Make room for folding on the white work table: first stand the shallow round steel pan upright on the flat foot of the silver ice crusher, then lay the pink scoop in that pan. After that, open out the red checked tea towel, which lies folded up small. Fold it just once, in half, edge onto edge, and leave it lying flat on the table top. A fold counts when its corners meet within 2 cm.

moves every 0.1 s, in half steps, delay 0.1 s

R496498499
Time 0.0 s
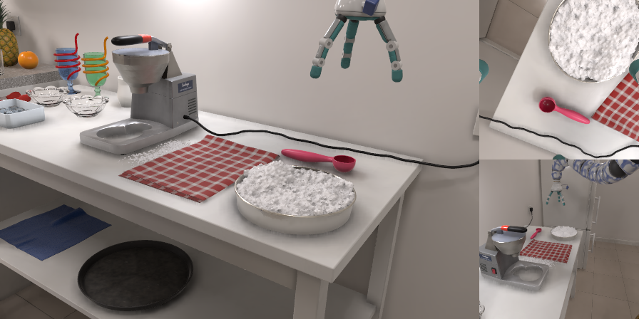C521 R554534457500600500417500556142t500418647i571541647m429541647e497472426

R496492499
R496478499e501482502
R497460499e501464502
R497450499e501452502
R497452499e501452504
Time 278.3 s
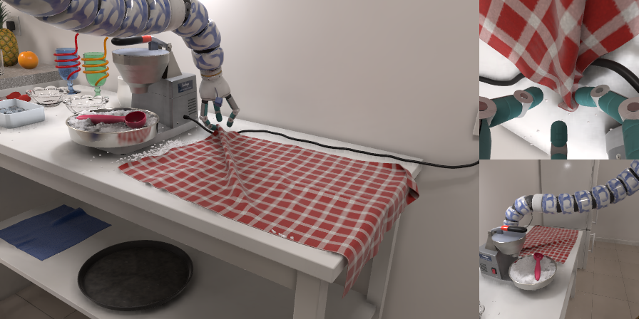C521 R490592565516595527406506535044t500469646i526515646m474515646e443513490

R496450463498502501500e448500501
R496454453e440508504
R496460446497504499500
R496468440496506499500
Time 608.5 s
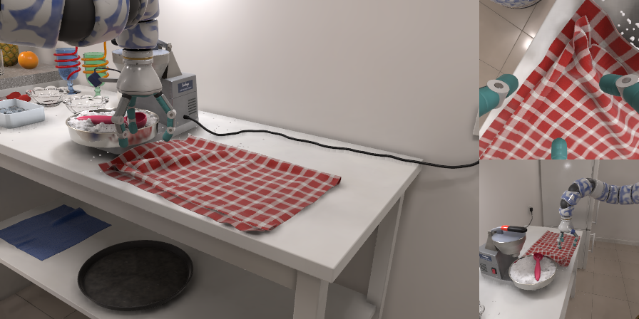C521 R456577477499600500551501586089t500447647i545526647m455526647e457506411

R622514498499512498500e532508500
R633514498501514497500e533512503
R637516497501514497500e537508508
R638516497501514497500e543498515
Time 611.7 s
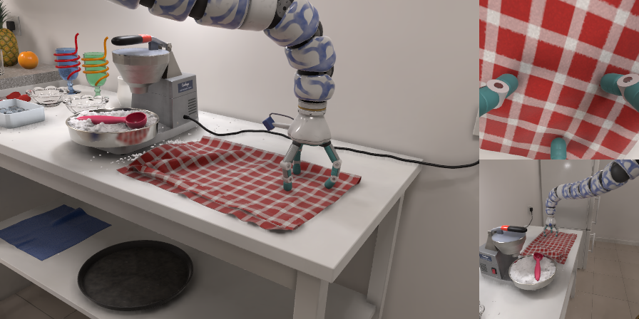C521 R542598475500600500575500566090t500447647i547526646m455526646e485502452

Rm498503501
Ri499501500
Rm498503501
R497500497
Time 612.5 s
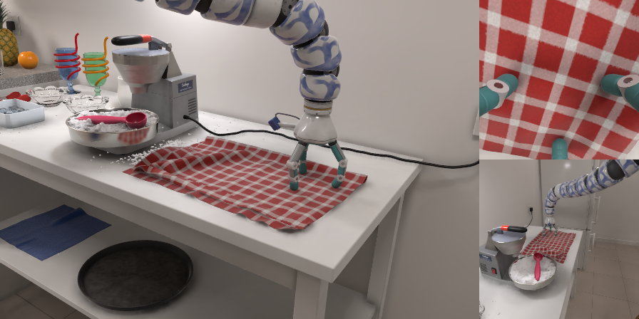C521 R544598476500600500575500566091t500447647i546527646m454527647e486501453

Rm499501500
hold
Ri499499500
hold
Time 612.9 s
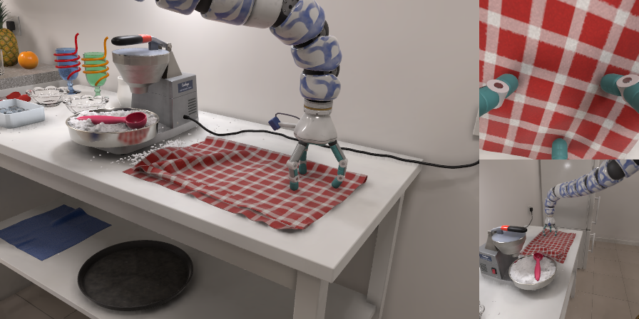C521 R544598476500600500575500566091t500447647i546527647m454527647e486501453

hold
hold
hold
Rm499500500
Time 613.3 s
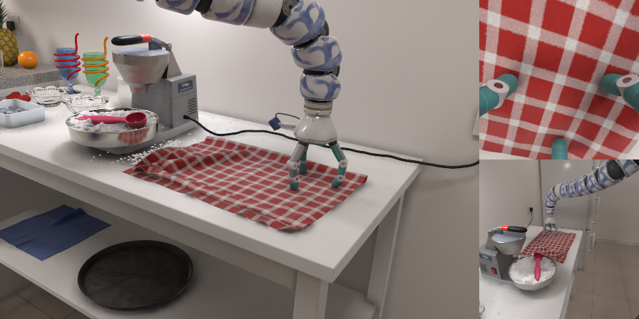C521 R544598476500600500575500566091t500447647i546527647m454527647e486501453

hold
hold
hold
Ri499499499
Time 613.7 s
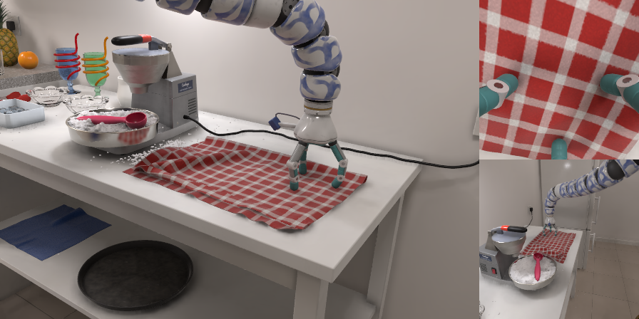C521 R544598476500600500575500566091t500447647i546527647m454527647e486501453

hold
hold
hold
Ri501500501
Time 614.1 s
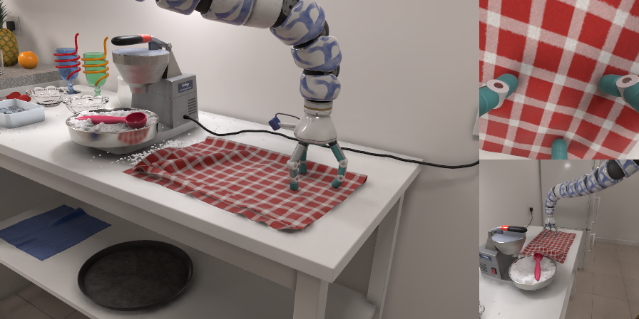C521 R544598476500600500575500566090t500447647i545526646m454527647e486501453

Rm500499500
hold
Ri500501500
hold
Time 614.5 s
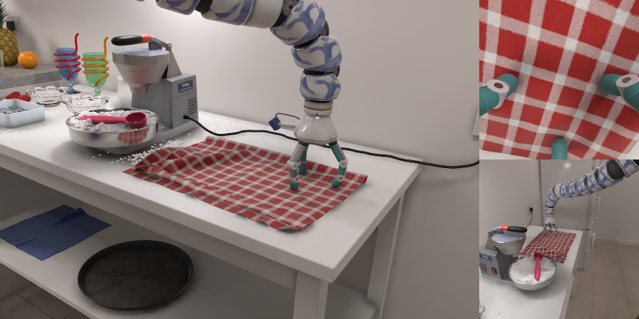C521 R544598476500600500575500566090t500447647i545526647m454527646e486501453

Ri501501500
hold
hold
hold
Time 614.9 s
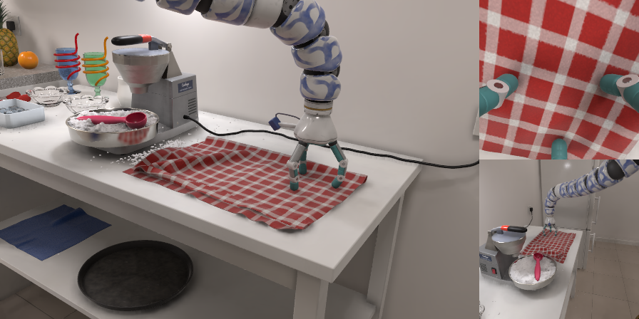C521 R544598476500600500575500566090t500447647i546526647m454527646e486501453

hold
hold
Rm500499501
hold
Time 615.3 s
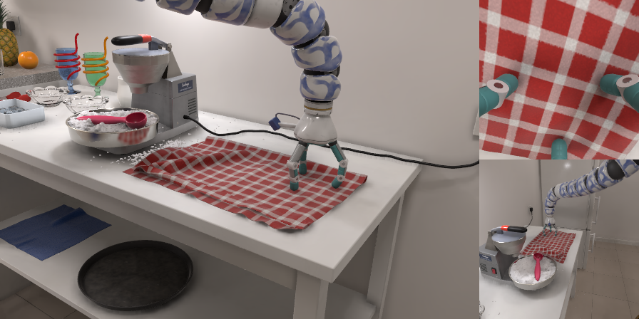C521 R544598476500600500575500566090t500447647i546526647m454527646e486501453

hold
hold
hold
hold
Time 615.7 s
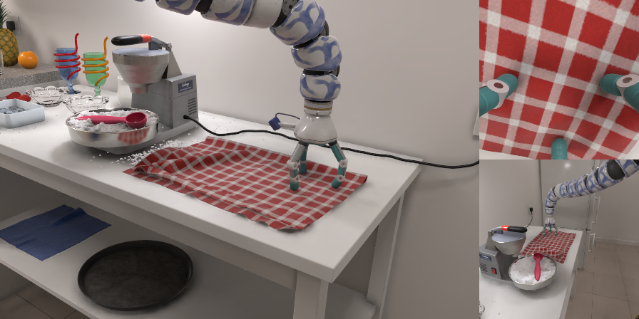C521 R544598476500600500575500566090t500447647i546527647m454527647e486501453

hold
hold
hold
R490484497m500498500
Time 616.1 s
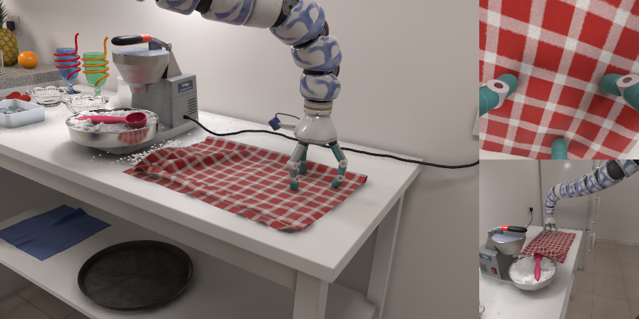C521 R544598476500600500575500566091t500447647i546527647m454527647e486501453

R486470496
R482456498m500499500
R482454498m500501500
R483468495
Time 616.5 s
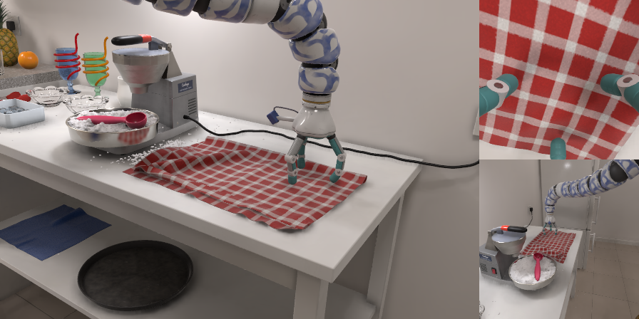C521 R542593475500600500575500566090t500447647i546527647m454526647e484501449

hold
hold
hold
hold
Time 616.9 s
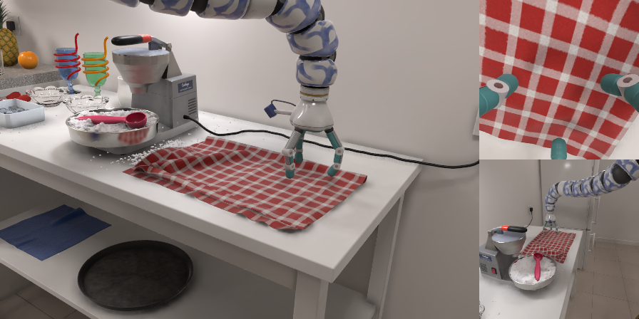C521 R541591475500600500575500566091t500447647i546527647m454526647e483500447

R480494498500498500500t500504500i496498500m504498500e491496499
R464488500t500512500i490494500m510494500e478498478
R450484502500496500500i490494500m510494500
R445480500499494498500t500512500i490494500m510494500
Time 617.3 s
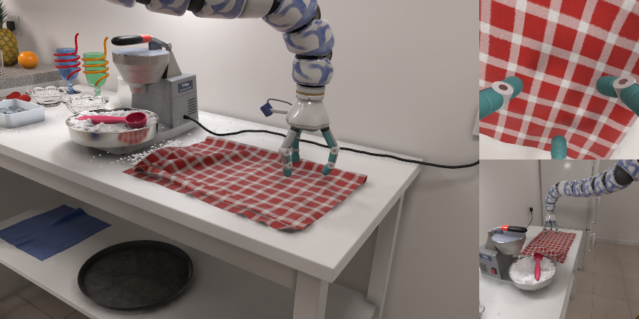C521 R537589476500600500575500567072t500457647i539522647m462522647e481500444

R439482502500494500500t500505499i494497499m506497499
R437480503500494500500t500516496i480489494m520489494
R431482503501494502500t500504499i496497499m505497499
R422476506501492502500t500499501i502501501m498501501
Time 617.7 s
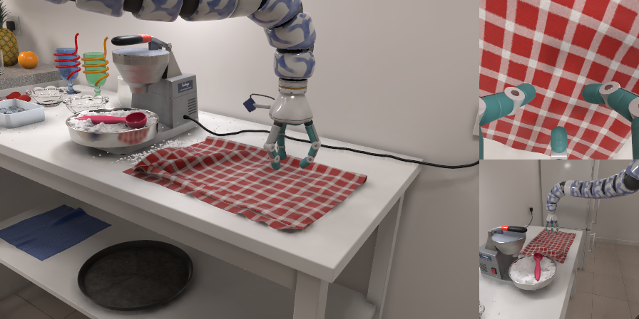C521 R527587476501600500572499569042t500470645i524514644m476514644e478501433

R408474504501492502500
R390472506501490502500t500497501
R375474505501490504500
R369478507501490504500e475488452
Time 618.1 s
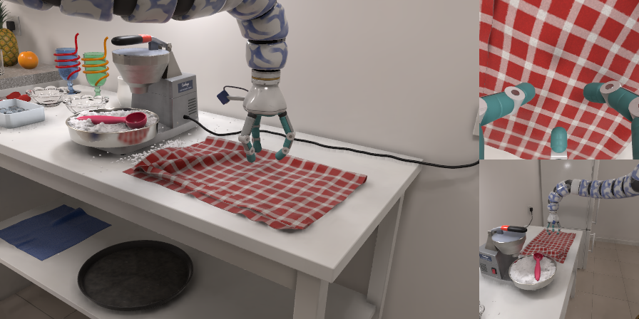C521 R511582477502600500568499573055t500464646i531518646m469517646e475500422

R372484508499490504500e474490462
R376490509499490504500e470514474
R379492512499490504500e462542483
R379494517501492504500e456552490
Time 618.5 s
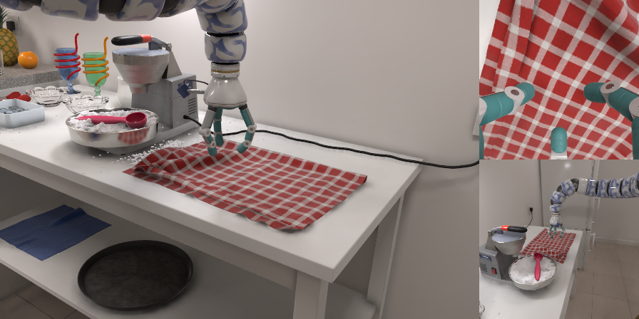C521 R488581478501600499563500577056t500464647i531518646m469518646e469501416

R378494519501492504500
R376494520501492502500
R371496519501492502500
R372498517501492502500
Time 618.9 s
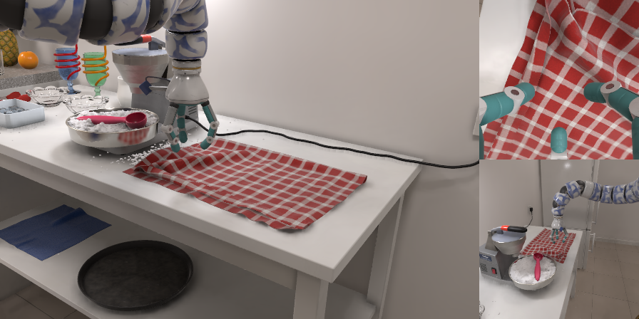C521 R470580481501600500560500580056t500464647i531518646m469518646e461508416

R375496518501492502500e460512512
R386496518501494502500e474494515
R406496516501494502500e482488517
R427498510
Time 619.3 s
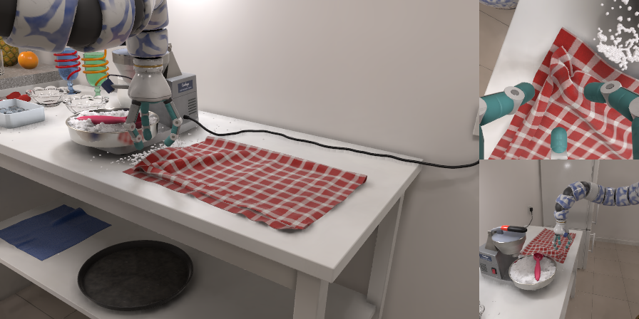C521 R450580484501600500556500583056t500464647i531518646m469518646e456508418

R457500504
hold
R492498501
hold
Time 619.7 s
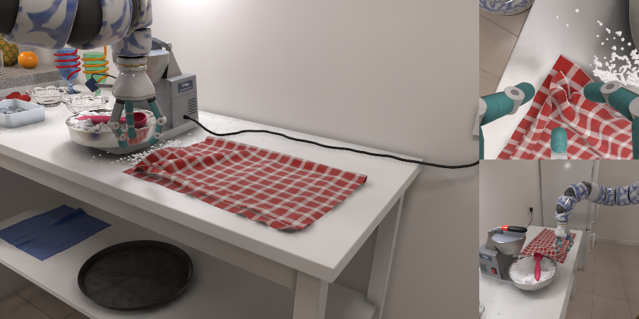C521 R446580484500600500556500583056t500464647i531518646m469518646e454508419

hold
hold
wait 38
R503502501500506500500t500496500i503502500m496502500
R507504502500512500500t500484500i514508500m486508500
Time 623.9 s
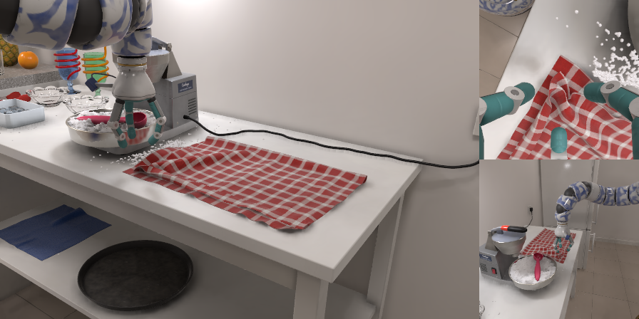C521 R446580484500600500557500582057t500463647i532519646m468518646e454508419

R512506504500518500500t500473500i523513500m477514500
R514506504500522500500i520511500
R515506506500522500500
R514506504500524500500
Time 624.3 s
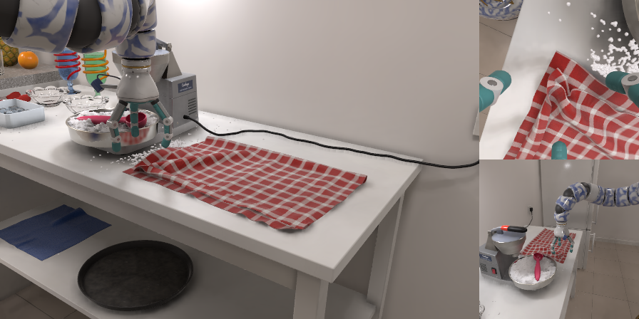C521 R449582485499600500565501576108t500437647i554531647m447531647e454510420

R515506506499522498500m498501500
R515506506499524498500
R513506506502522499500
R513506506502522499500
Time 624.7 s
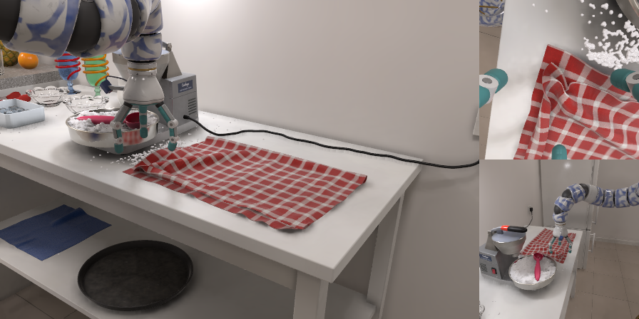C521 R452583486499600500576501565111t500436647i555532646m445532647e454512421

R512506504502522499500e507500502
R514506504500524500500e512492504
R514506504500524500500e516486503
R516506503500524500500e514488504
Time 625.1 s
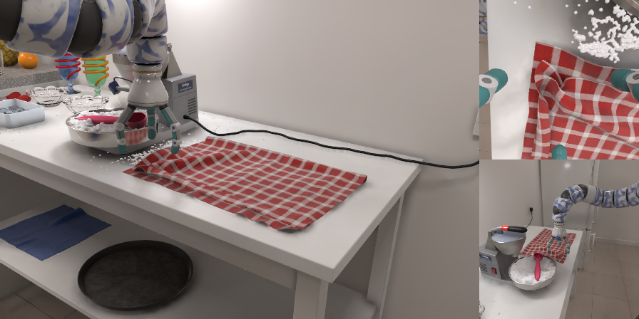C521 R454584487499600500583501556111t500436647i555532646m445532647e455511421

R516506503499522498500e510494503
R515506506499522498500e506498504
R515506506502522499500
R515506506502524499500
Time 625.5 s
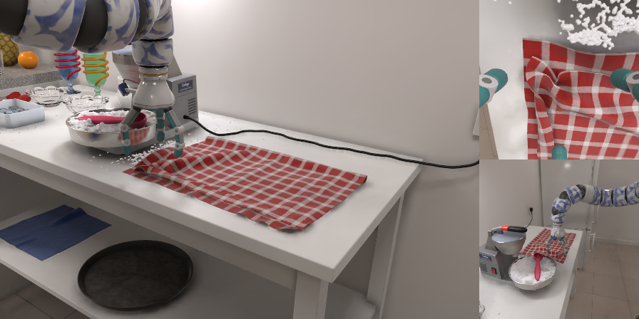C521 R457586488499600500589501545111t500436647i555532646m445532647e457511422

R515506506502524499500
R513506506500522500500
R513506506500520500500
R512504504500518500500
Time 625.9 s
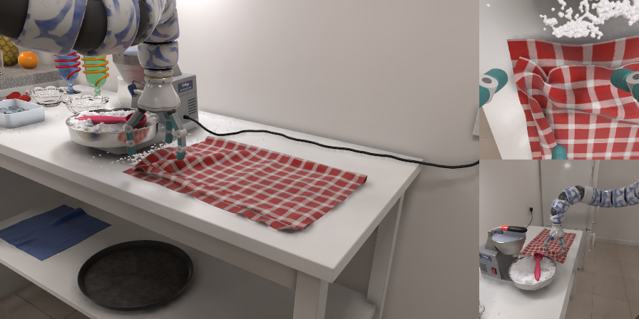C521 R460587489499600500595501532111t500436647i555532646m445532647e457512423

R507502502499514498500
R503500501
hold
hold
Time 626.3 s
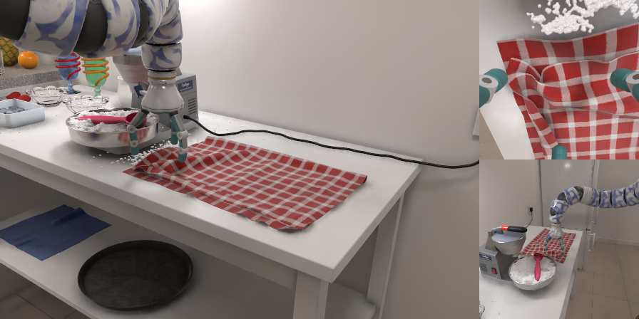C521 R461587489499600500596501527111t500436647i555532646m445532647e457513423

hold
R497514499
R497532499
R497544499
R497546499
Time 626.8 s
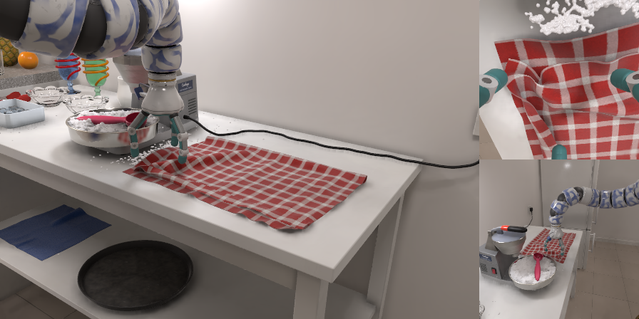C521 R461591489499600500596501527111t500436647i555532646m445532647e456515424

R496538499
R497532497
R497520497
hold
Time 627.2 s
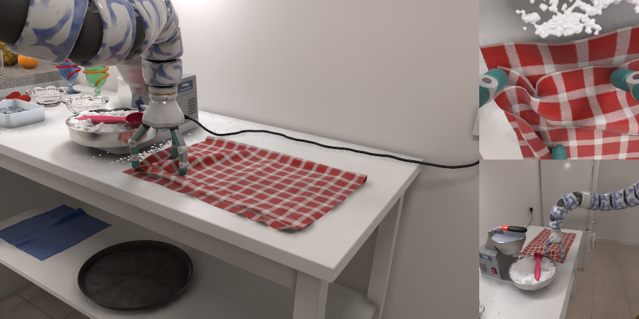C521 R461597489499600500596501528111t500436647i555532646m445532647e454518424

hold
hold
hold
R496500501500498500500t500489500i509506500m489506500
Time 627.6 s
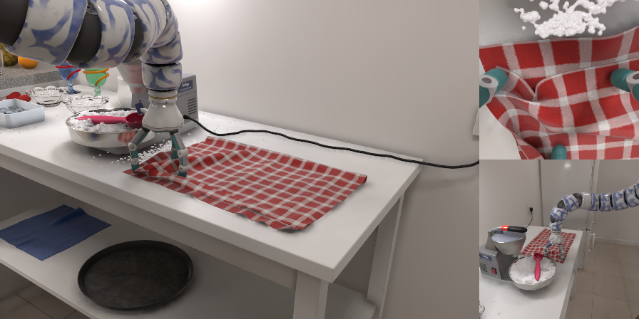C521 R461598489499600500596501528111t500436647i555532646m445532647e454518424

R494500502t500488500i512507500m485508499
R492500503500496500500t500489500i511506500m485508499
R490498501500494500500i507504500m490505498
R488498502500494500500i504502500m498501500
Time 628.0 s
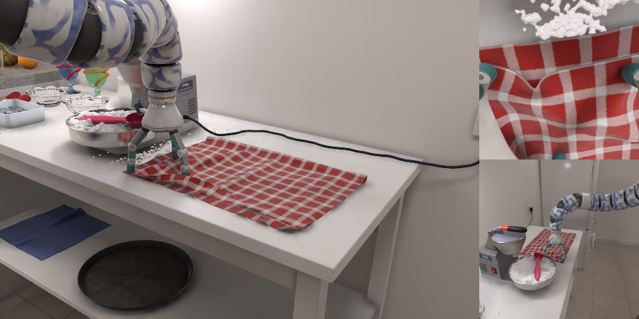C521 R460598489499600500596501529141t500424647i567539647m429540646e454518424

R488498502500494500500m504498501
R488498502500494500500i499499500m505497501
R488498502500492500500t500503500i498499501m503499501
R488498502500492500500t500508501i491495503m507496503
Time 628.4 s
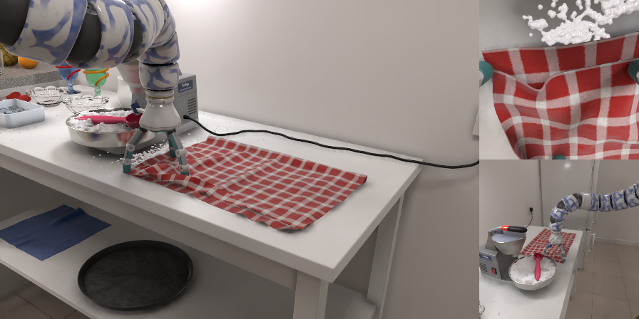C521 R459598490499600500595501532141t500423647i569540647m432539647e453518424

R488498502t500513503i485491505m514492505
R492500501500496500500t500497499i500500499m500500499
R494500500t500498500i499499500m503499500
Rt500502500i494496501m507496501
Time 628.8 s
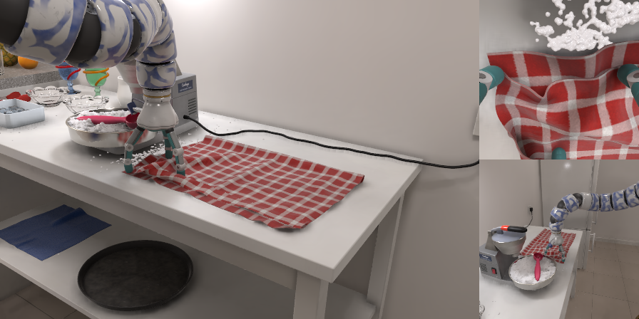C521 R457598490499600500594500535129t500428648i563537649m437536648e453518424

Rt500496499i504502498m496502498
Rm494503498
Ri507503497m493504497
Ri505502498
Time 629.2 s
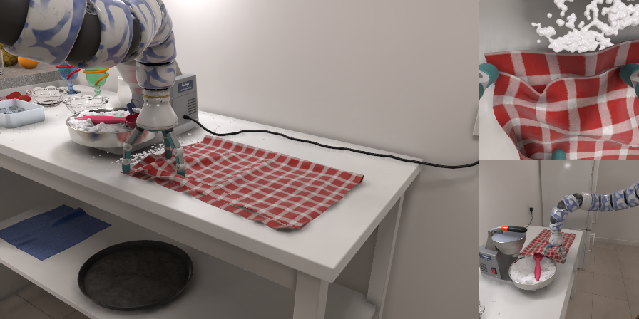C521 R457598490499600500593501536136t500424647i565538647m434538647e453518425

Ri501500500m499501500
Rm501500501
R497488499i498499501
R497480499e509484497
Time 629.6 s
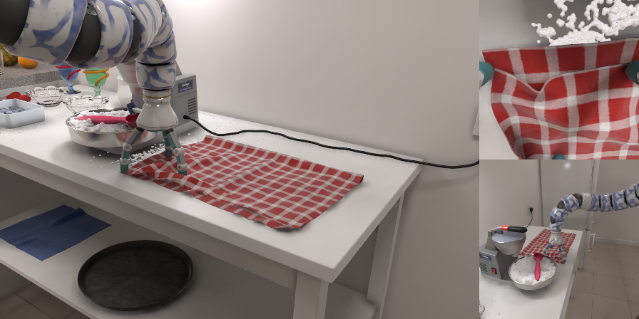C521 R457598490499600500593501536140t500423646i568539646m432539647e453518425

R497480499e509484497
hold
hold
hold
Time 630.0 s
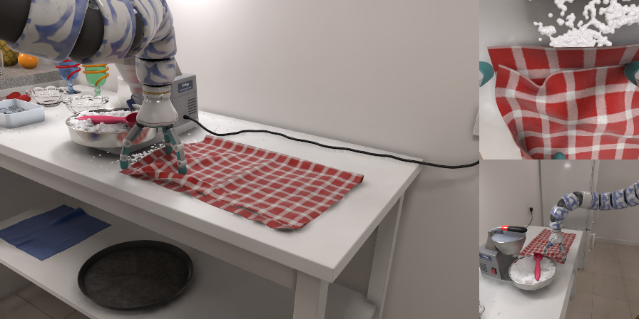C521 R457595490499600500593501536138t500423646i567538647m433539647e454516424

hold
R500498500502502499500t500505500i496498500m504498500
R504498499502504499500
R508498497502506499500t500504500i496498500m503498500
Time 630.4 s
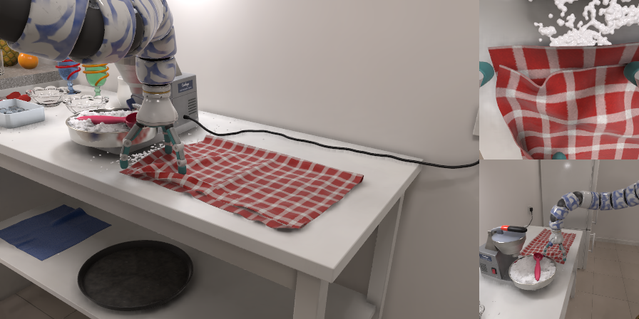C521 R457595490499600501594500535131t500427647i563536647m436537647e454516424

R508500497499508498500t500502500i497499500m503498500
R506504498i500501500m500500499
R502508499t500506502i490494502m510494502
R500512500502502499500t500501500i499499500m501499500
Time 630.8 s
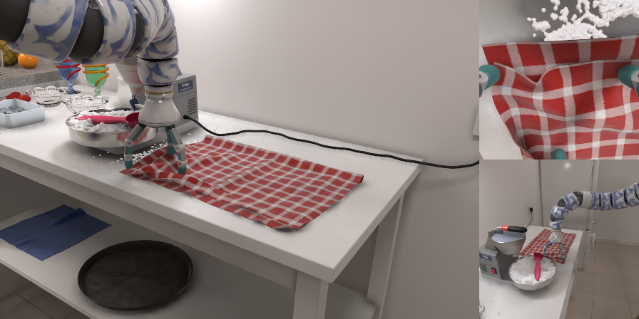C521 R459596490500600500595500532123t500430647i560535647m440535647e454517424

R499514498t500507501i489493501m511494501
R497510499t500498499i504502499m497502499
hold
Rt500496499m493504499
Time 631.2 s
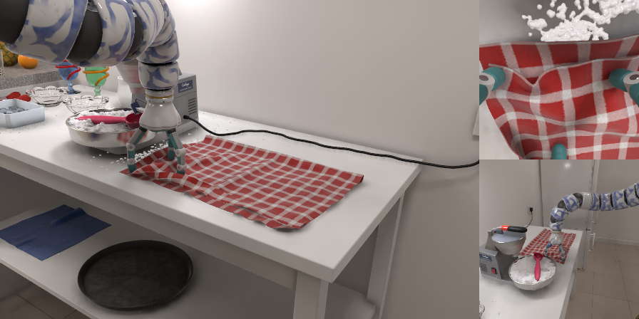C521 R459598490500600501595500531116t500433647i556532648m444533648e454518424

Rt500498499
Rt500498499m497502499
hold
Rt500490500i509505499m489506498
